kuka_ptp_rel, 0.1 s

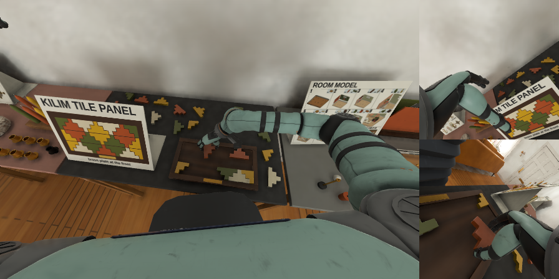R joints 56 42 -74 102 93 -52 -15, 381 -31 65, 1 -1 -100, -2 100 -1, 47, tips 13 9 105, 17 68 105, 3 68 105. L joints 17 127 11 107 139 -79 49, 401 367 514, 0 0 -100, -100 0 0, 81, tips 13 10 103, 18 -89 104, 3 -90 105. Torso joints 315. Base. Head -5 56. Camera 92 -5 629, 51 -5 -86, -8 -100 1

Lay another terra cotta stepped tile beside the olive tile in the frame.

R: PTP_REL {A1 0.78, A2 -0.76, A3 -0.49, A4 -0.48, A5 4.94, A6 -4.02, A7 -6.64}
R: GRIP(32.1)
